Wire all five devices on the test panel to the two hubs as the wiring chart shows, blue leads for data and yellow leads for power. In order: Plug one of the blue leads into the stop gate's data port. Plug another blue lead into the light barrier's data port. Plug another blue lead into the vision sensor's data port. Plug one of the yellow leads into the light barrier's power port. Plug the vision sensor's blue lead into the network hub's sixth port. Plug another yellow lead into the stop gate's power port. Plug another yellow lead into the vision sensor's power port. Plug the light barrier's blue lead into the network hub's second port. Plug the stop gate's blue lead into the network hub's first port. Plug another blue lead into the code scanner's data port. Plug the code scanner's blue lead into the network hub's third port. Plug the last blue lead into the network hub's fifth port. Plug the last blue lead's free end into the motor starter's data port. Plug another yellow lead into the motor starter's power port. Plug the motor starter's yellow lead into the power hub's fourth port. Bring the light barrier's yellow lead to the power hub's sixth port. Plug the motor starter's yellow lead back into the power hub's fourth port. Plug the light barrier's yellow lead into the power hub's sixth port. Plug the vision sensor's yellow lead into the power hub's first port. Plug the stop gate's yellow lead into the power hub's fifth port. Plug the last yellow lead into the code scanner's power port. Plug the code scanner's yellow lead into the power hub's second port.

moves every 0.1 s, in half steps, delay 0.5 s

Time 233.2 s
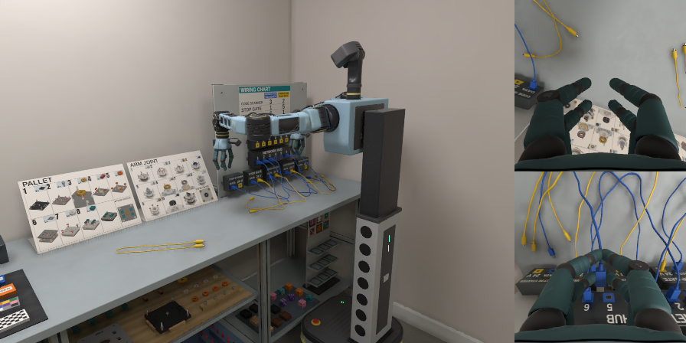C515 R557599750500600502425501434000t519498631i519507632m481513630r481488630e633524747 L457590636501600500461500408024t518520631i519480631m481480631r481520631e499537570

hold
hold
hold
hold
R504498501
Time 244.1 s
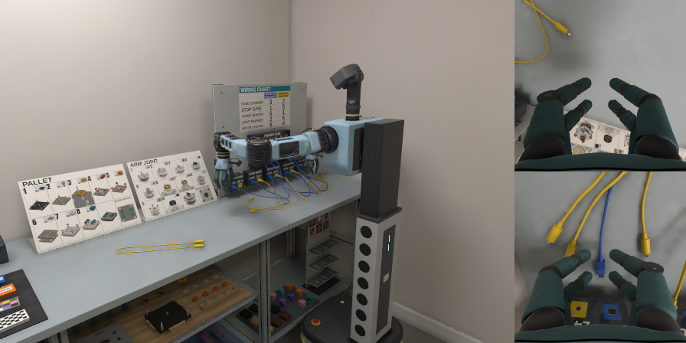C515 R589639792501600499436500423024t519480631i519520631m481520631r481480631e645559750 L457613637501600500461500408024t518520631i519480631m481480631r481520631e499561570

R509508494
R506524497
R504524497
hold
hold
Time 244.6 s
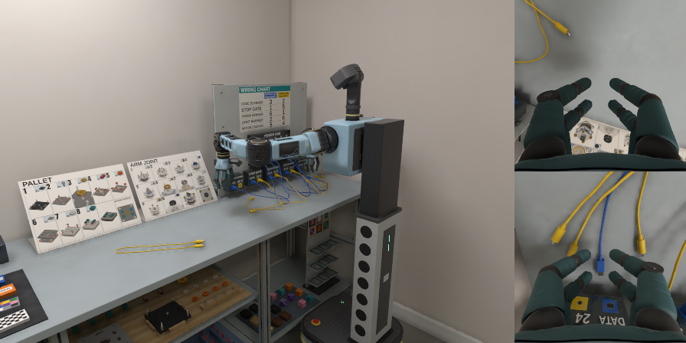C515 R590635791502600499437501422024t519480631i519520631m481520631r481480631e647557750 L457613636501600500461500408024t518520631i519480631m481480631r481520631e499561570

hold
R502500500
R502500500
R498508502
R493524507
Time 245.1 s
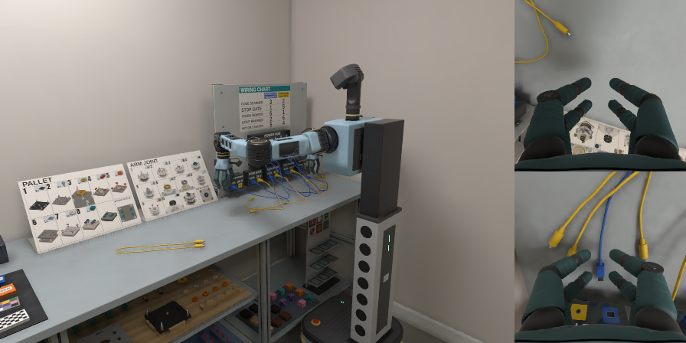C515 R591638791503600498437500422024t519480631i519520631m481520631r481480631e647559750 L457613637501600500461500408024t518520631i519480631m481480631r481520631e499561570

R489538510
R489548510
R493546507
R499536504
R500522500
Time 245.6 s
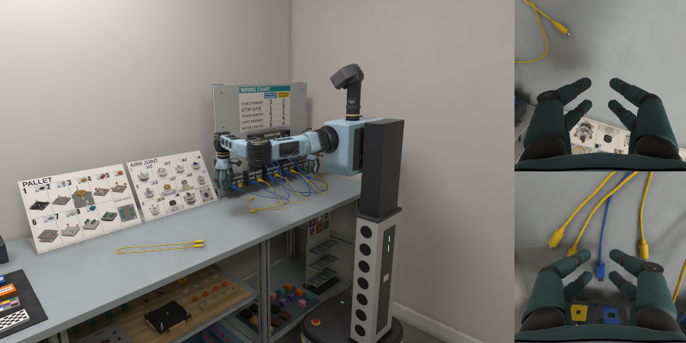C515 R590639791503600498437500422024t519480631i519520631m481520631r481480631e646559750 L457613636501600500461500408024t518520631i519480631m481480631r481520631e499561570

hold
hold
hold
L502500502
hold
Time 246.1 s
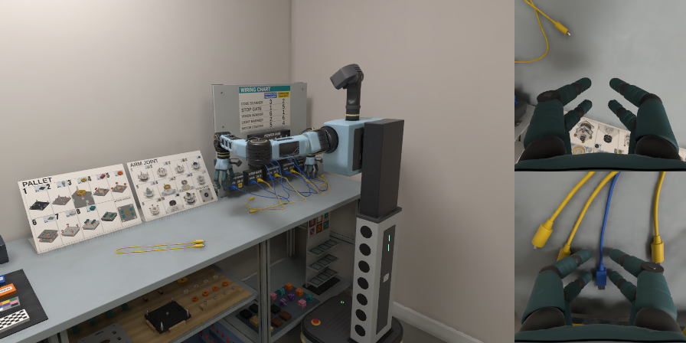C515 R589648793503600498437500422024t519480631i519520631m481520631r481480631e641565749 L457613637501600500461500408024t518520631i519480631m481480631r481520631e499561570

Rt500504500i500495500m500495500r500505500
hold
R504502499t500504500i500495500r500505500
R504502497t500504500i500495500m500495500r500505500
Rt500504500i500495500m500495500r500505500
Rt500504500i500495500r500505500
Rt500504500i500495500m500501500r500500499
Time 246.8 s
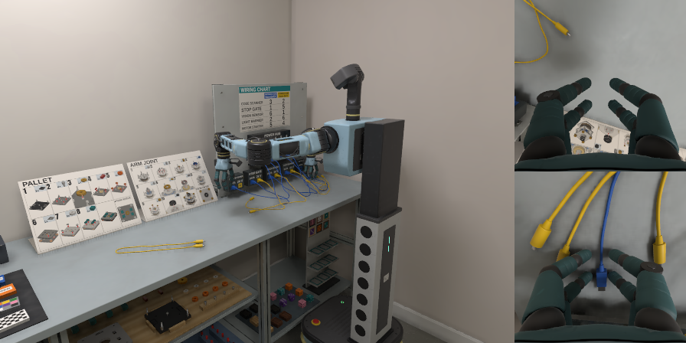C515 R588648793502600499437501422020t519482631i519518631m481518631r481481631e640565749 L458613636501600500461500408024t518520631i519480631m481480631r481520631e499561571

Rt500504500i500495500r500500499
Rt500504500i500495500m500501500
Rt500504500i500495500
Rt500504500i500495500r500499500
Rt500505500i500494499
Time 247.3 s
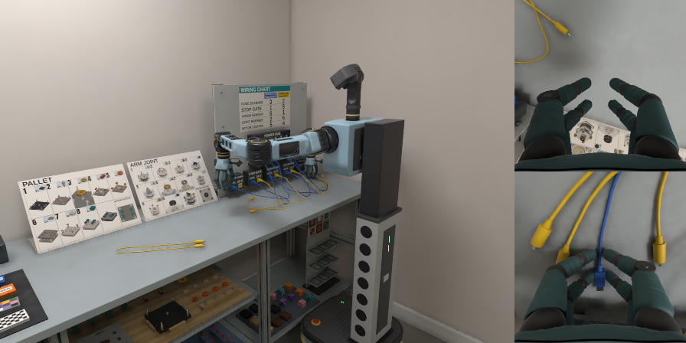C515 R588648793502600499437501422007t519488631i519511631m481514631r481484632e640565749 L458613636501600500461500408024t518520631i519480631m481480631r481520631e499561570

Rt500506499i500493499
Rt500507499
Rt500508496i500489495m500492497r500507498
Rt500518490i500474484m500476489r500524490
Rt500527482i500462470m500464477r500536479
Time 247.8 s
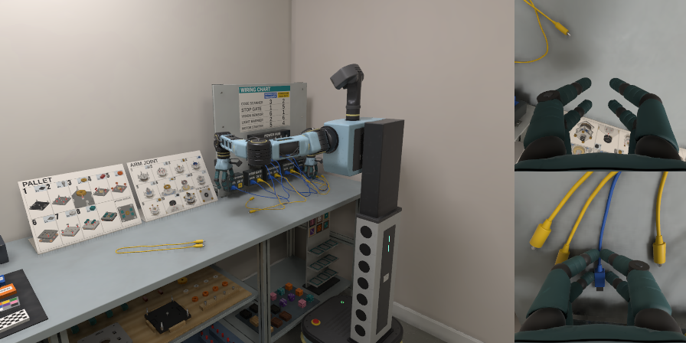C515 R588648793502600499437500422000t519492632i519506632m481514631r481483631e640565749 L458613636501600500461500408024t518520631i519480631m481480631r481520631e499561570

Rt500529481i500459466m500462474r500538475
Ri500460467
Rt500527482
hold
R504498499
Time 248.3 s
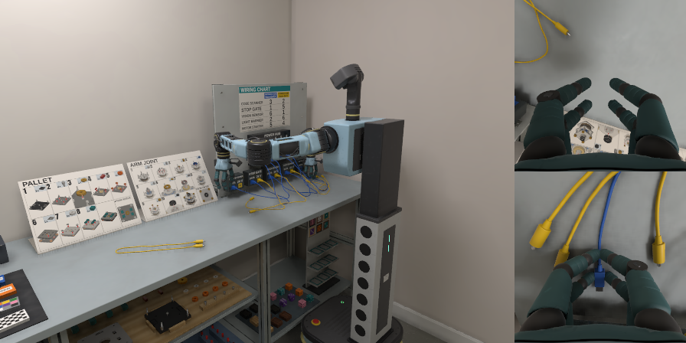C515 R588648793503600498437500422000t519494631i519505632m481512630r481486630e640565749 L457613636501600500461500408024t518520631i519480631m481480631r481520631e499561570

R504482497
R504462497
R501438494e515464504
R502424488500504500500e521456505
R505422469502512502500
R508432448503520506500
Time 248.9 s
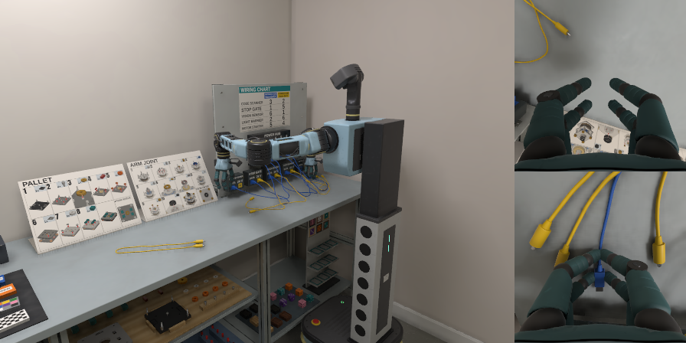C515 R589648793503600498437500422000t519495631i519505632m481511630r481486630e640565749 L457613636501600500461500408024t518520631i519480631m481480631r481520631e499561570

R505456442503522506500
R500480451503520506500
R494506473501514504500
R489520494500508502500
R492520501
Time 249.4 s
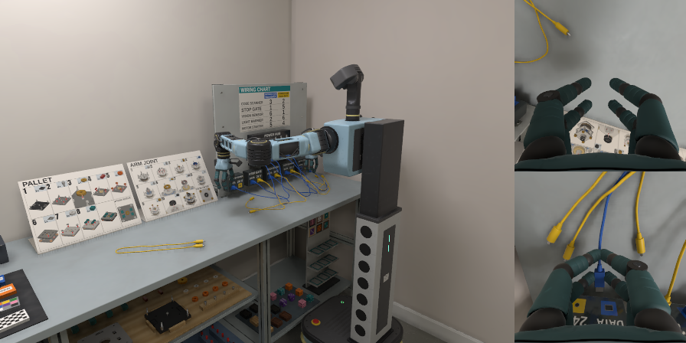C515 R589635790502600500434501425000t519496631i519505632m481511630r481486630e645558750 L457613637501600500461500408024t518520631i519480631m481480631r481520631e499561570

R496512503
R502504500
hold
hold
hold
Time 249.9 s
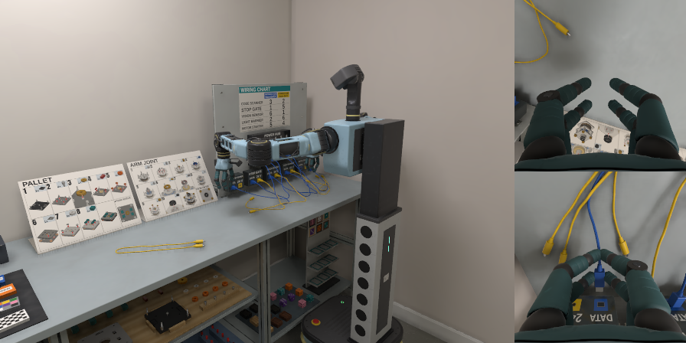C515 R587634783499600502426500433000t519496631i519505632m481511630r481486630e652555750 L458613637501600500461500408024t518520631i519480631m481480631r481520631e499561570

hold
R490496512495500495500
R479492522493500491500
R469490531490498489500
R467494532493498491500
R472496527495498495500
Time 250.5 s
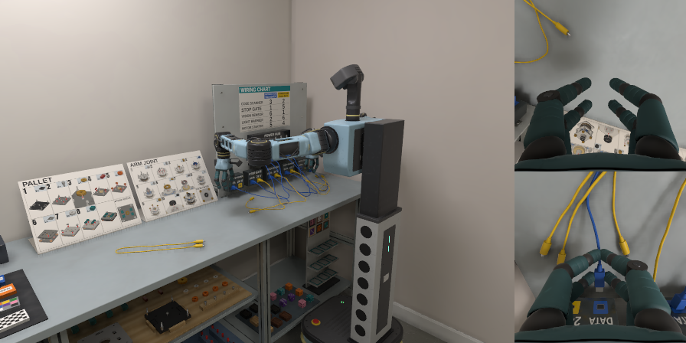C515 R587635783499600502426500433000t519496631i519505632m481511630r481486630e651556750 L458613637501600500461500408024t518520631i519480631m481480631r481520631e499561570

R478498518
R489496510500500500500
hold
hold
R502500500
